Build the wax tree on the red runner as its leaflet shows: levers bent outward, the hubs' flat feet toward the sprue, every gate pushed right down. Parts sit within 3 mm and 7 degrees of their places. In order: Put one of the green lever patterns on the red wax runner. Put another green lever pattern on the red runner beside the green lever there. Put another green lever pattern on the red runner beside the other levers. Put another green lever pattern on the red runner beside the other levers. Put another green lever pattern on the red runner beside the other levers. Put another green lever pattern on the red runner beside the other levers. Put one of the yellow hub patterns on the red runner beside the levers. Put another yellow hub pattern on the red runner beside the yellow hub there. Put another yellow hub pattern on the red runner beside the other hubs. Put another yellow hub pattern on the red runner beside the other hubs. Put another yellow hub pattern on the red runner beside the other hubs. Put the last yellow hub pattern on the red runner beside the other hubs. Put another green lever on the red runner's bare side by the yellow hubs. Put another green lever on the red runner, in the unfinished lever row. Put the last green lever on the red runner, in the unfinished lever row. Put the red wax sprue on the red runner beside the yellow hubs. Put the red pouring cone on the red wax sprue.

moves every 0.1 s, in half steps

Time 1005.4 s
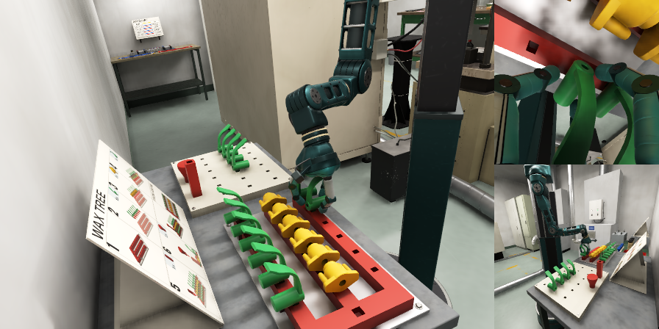C526 R530613417494599509464489593051t500468653i530517654m470517654e569555479

Rm501500498
R501500502t500501500i498499499m502499499
hold
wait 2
R501484502
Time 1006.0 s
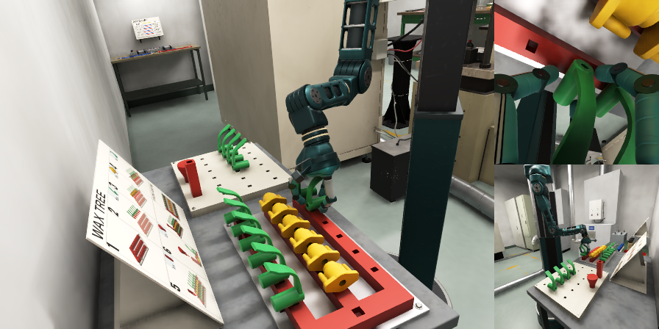C526 R530613418494599509464489593048t500468653i528516652m472516653e569555479

R499464503500502500500
R497436499
R495420498502504499500
R491420499502504499500
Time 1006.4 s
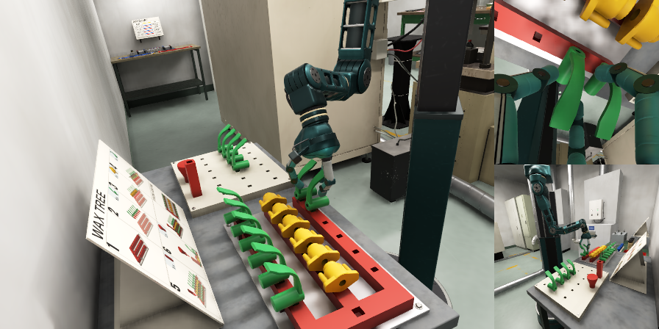C526 R530599418494599510466489593048t500468653i528516652m472516653e568555478

R485430506503504501500
R474436516501502502500
R460436529500502504500
R442448548498502507500
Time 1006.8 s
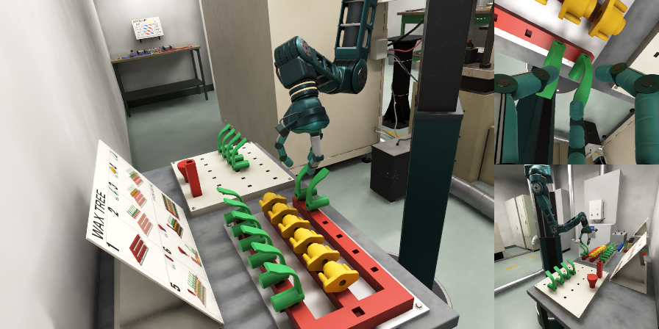C526 R524588421493599509467489594048t500468653i528516652m472516653e565554476

R427464567498500507500
R422480580497498510500
R422490586495496510500
R426498591496496512500
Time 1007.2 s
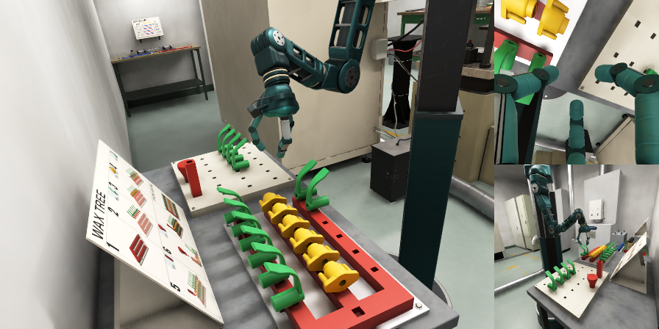C526 R507582438485599506467490594048t500468653i528516652m472516653e561553481

R428500592496496512500
R435502594494498513500
R440502599495498515500
R445502603494500517500
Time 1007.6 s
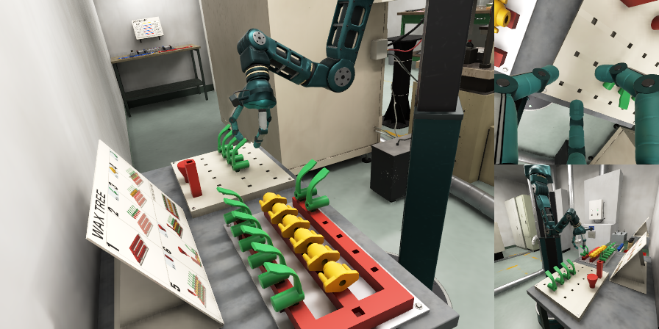C526 R493582458476597501466491594048t500468653i528516652m472516653e559554488

R448502604494500517500
R456504607494502517500
R463506609494502517500
R478512603496500517500
